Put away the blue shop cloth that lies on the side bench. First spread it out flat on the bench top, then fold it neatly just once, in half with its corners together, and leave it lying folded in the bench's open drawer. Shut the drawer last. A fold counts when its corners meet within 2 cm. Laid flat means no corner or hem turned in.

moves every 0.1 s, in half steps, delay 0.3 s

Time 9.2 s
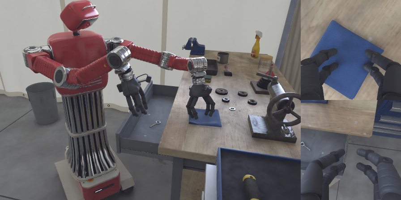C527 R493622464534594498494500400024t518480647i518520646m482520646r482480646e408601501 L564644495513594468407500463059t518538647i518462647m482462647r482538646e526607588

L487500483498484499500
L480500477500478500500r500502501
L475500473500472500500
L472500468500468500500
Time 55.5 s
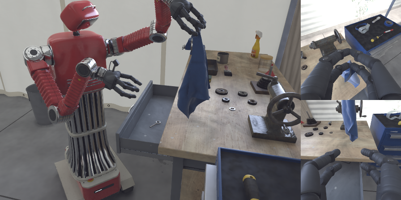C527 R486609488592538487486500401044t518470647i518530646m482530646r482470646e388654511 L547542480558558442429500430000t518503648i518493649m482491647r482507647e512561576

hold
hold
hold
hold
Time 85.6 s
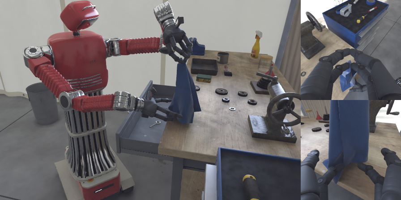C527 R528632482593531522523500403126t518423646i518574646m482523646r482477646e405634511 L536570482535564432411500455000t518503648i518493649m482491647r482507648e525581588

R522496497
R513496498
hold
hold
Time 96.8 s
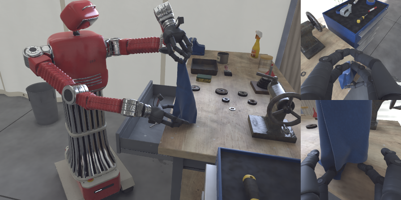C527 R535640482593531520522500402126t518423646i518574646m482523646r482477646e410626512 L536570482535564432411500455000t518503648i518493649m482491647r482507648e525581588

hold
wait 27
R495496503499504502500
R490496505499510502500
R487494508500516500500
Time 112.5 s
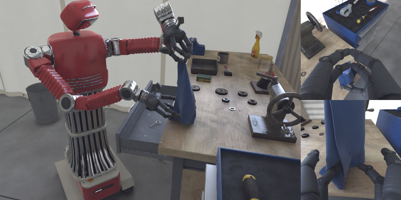C527 R533632483593535485484500401126t518423646i518574646m482523646r482477646e404640514 L536570482535564432411500455000t518503648i518493649m482491647r482507648e525581588

hold
Rm500495500r500505500
Rm500485496r500515496
Rm500484494r500516494
Rm500485494r500515494
Rm500485493r500515493
Rm500486492r500514492
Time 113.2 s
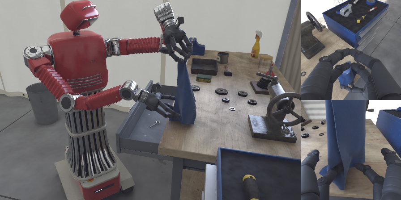C527 R533632483593534485484500401126t518423646i518574646m482514645r482486645e404640514 L536570482535564432411500455000t518503648i518493649m482491647r482507648e525581588

Rm500486492r500514492
hold
hold
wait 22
R494484498 L506494500
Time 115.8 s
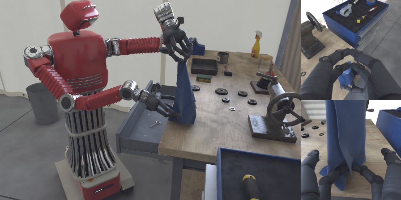C527 R533632483593534485484500401126t518423646i518574646m482508641r482492641e404640514 L536570482535564432411500455000t518503648i518493649m482491647r482507648e525581588

R490472493500502500500 L514492494498500499500
R486458485 L525488489498498499500
R483450482e495480477 L529486488496498499500
R481446481e493476475 L531486487496498499500
R481446481e495478477 L533488488496496499500
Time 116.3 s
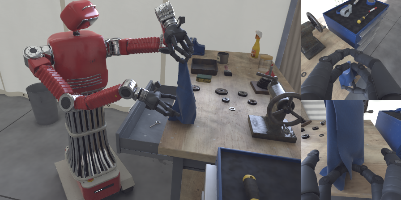C527 R532630482593534485484500401126t518423646i518574646m482508641r482492641e404639513 L538570482535564431411500455000t518503648i518493649m482491647r482507648e525581587

R486454485 L526488490
R489464488 L520492492
R493480496 L509492497
hold
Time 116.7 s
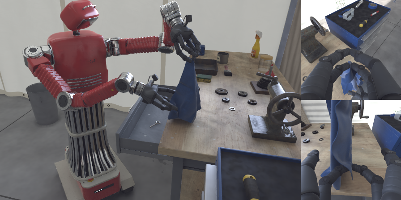C527 R528620478593534484483500401126t518423646i518574646m482508641r482492641e403635509 L545568478536562431412500453000t518503648i518493649m482491647r482507648e524579585

hold
R500496500
hold
hold
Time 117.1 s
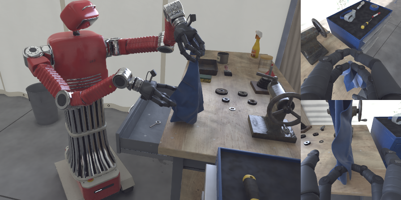C527 R527615476593535484483500401126t518423646i518574646m482508641r482492641e403633507 L547567477537562431412500453000t518503648i518493649m482491647r482507648e523579584

hold
hold
hold
hold
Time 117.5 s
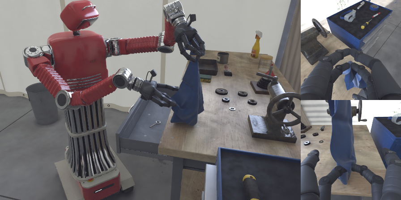C527 R527615476593535484483500401126t518423646i518574646m482508641r482492641e403632507 L547567477537562431412500453000t518503648i518493649m482491647r482507648e523579584

hold
hold
hold
hold
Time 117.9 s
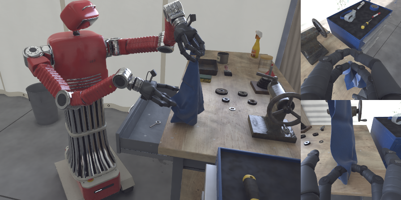C527 R527615476593535484483500401126t518423646i518574646m482508641r482492641e403632507 L547567477537562431412500453000t518503648i518493649m482491647r482507648e523579584

hold
hold
hold
hold
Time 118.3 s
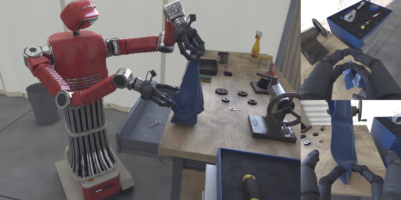C527 R527615476593535484483500401126t518423646i518574646m482508641r482492641e403632507 L547567477537562431412500453000t518503648i518493649m482491647r482507648e523579584

hold
hold
hold
hold
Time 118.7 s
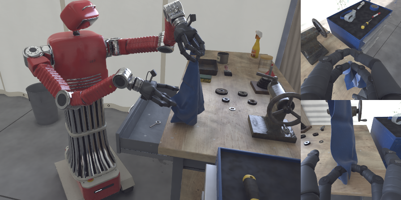C527 R527615476593535484483500401126t518423646i518574646m482508641r482492641e403632507 L547567477537562431412500453000t518503648i518493649m482491647r482507648e523579584

hold
hold
hold
hold
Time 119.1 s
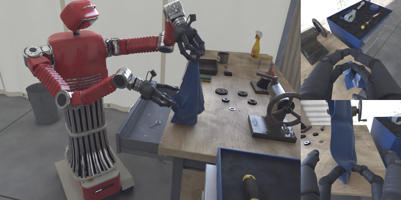C527 R527615476593535484483500401126t518423646i518574646m482507641r482492641e403632507 L547567477537562431412500453000t518503648i518493649m482491647r482507648e523579584

hold
hold
hold
hold
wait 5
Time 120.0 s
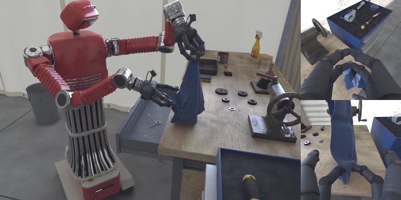C527 R527615476593535484483500401126t518423646i518574646m482507641r482492641e403632507 L547567477537562431412500453000t518503648i518493649m482491647r482507648e523579584

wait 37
R498482499501500504500 L508494496502502494500
R499464496501502509500 L517490487504504489500
R501438492502502513500 L530484478506508483500
R499422489503502518500 L539482471507512477500
R500412487503502522500 L544482468509514473500
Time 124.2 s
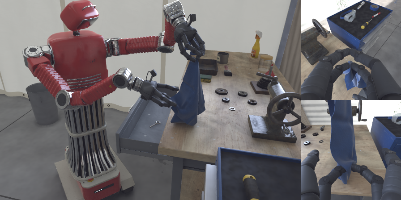C527 R527615476592536484483500401126t518423646i518574646m482507641r482492641e403631507 L548567477537562431412501453000t518503648i518493649m482491647r482507648e523578584

R500408485505504523500 L546484467509514473500
R499410489505504518500 L546488467507512471500
R499412491502504513500 L544492468505512470500
R496420492499504504500 L539498471502510467500
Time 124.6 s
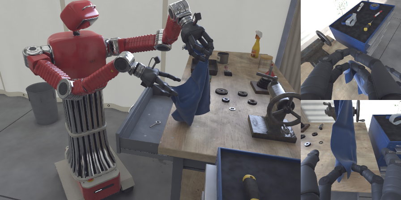C527 R527600473587547484482500402126t518423646i518574646m482507641r482492641e409614505 L556564471541560431410517461000t518503648i518493649m482491647r482507648e518574578

R496422492497506495500 L536502472497508463500
R498428493497506491500 L536508472495508463500
R498426493497506489500 L536510472496508465500
R497430495497504489500 L533508475496508467500
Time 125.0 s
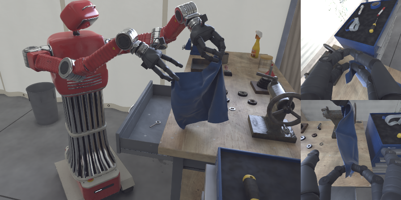C527 R527583471582555483479500402126t518423646i518574646m482507641r482492641e413592507 L566563464547553430412538470000t518503648i518493649m482491647r482507648e513571572

R495434496497504491500 L531508476497508470500
R497450497498504493500 L524506483497506476500
R498464499499504496500 L516502488497504482500t500484492i500524487m500521490r500478489
R498480499499502497500 L508500496t500488495i500518492m500515494r500484493
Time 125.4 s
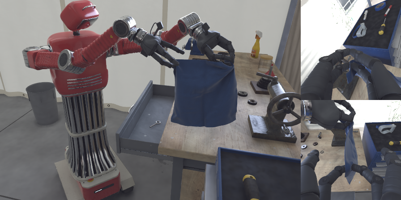C527 R527568469585549479476500403126t518423646i518574646m482507641r482492641e413583508 L574565457555539426423558474000t518503648i518493649m482491647r482507648e513575571

Lt500490495i500516493m500512495r500486494
Lt500489494i500517492m500513494r500485493
Lt500487494i500519491m500516493r500483492
Lt500486493i500522489m500518492r500481491
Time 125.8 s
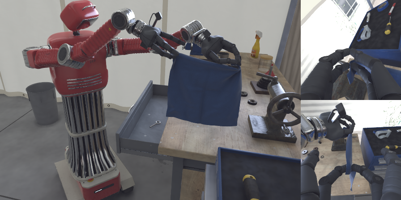C527 R527561468586546476474500404126t518423646i518574646m482507641r482492641e413578510 L578566454557531423430567475000t518503648i518493649m482491647r482507648e513577569

Lt500484492i500524487m500520490r500479489
Lt500483491i500526486m500522489r500477488
Lt500482490i500527485m500524488r500475486
hold
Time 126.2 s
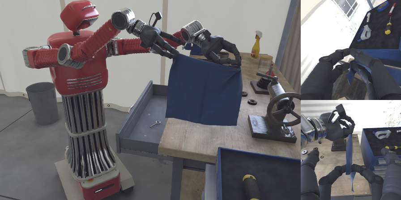C527 R527561468586545476474500404126t518423646i518574646m482507641r482492641e413578509 L578566454557531423430567475000t518503648i518493649m482491647r482507648e513578569

Lt500482490
hold
hold
hold
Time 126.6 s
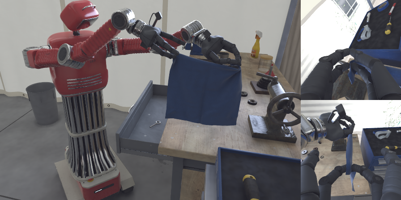C527 R527561468586545476474500404126t518423646i518574646m482507641r482492641e413578509 L578566454557531423430567475000t518503648i518493649m482492647r482507648e513578569

hold
hold
hold
hold
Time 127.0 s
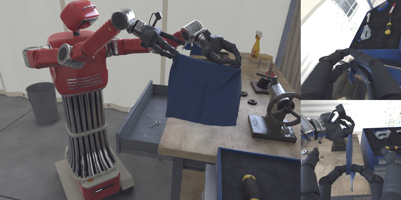C527 R527561468586545476474500404126t518423646i518574646m482507641r482492641e413578509 L578566454557531424430567475000t518503648i518493649m482492647r482507648e513578569

hold
hold
hold
hold
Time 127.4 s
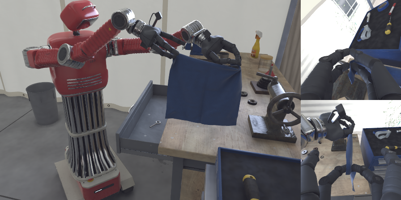C527 R527561468586545476474500404126t518423646i518574646m482507641r482492641e413578509 L578566454557531423430567475000t518503648i518493649m482492647r482507648e513578569

hold
hold
hold
hold
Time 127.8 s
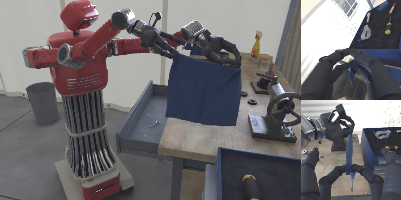C527 R527561468586545476474500404126t518423646i518574646m482507641r482492641e413578509 L578566454557531423430567475000t518503648i518493649m482492647r482507648e513578569

hold
hold
hold
hold
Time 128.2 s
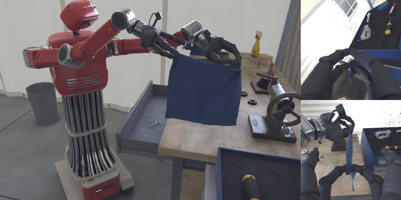C527 R527561468586545476474500404126t518423646i518574646m482507641r482492641e413578509 L578566454557531423430567475000t518503648i518493649m482492647r482507648e513578569

hold
hold
hold
hold
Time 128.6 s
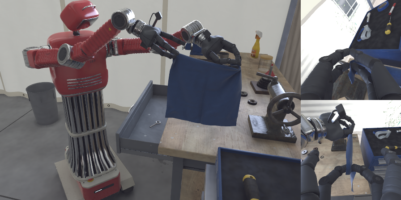C527 R527561468586545476474500404126t518423646i518574646m482507641r482492641e413578509 L578566454557531423430567475000t518503648i518493649m482492647r482507648e513578569

hold
hold
hold
hold
hold
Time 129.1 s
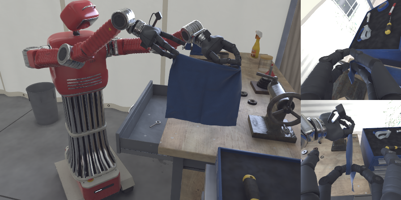C527 R527561468586545476474500404126t518423646i518574646m482507641r482492641e413578509 L578566454557531423430567475000t518503648i518493649m482492647r482507648e513578569

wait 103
Rt500506501i500498499
Rt500512503i500492502
Rt500524506i500482505
Rt500525504i500482504
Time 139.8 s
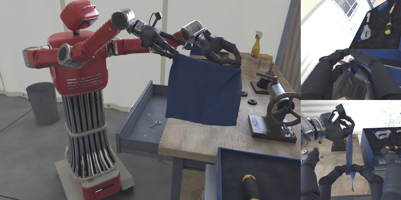C527 R527561468586545476474500404126t518423646i518574646m482507641r482492641e413578509 L578566454557531423430567475000t518503648i518493649m482492647r482507648e513578569

Rt500521501i500482503
Rt500515499i500485502
Rt500513497i500487500
Rt500512496i500491499
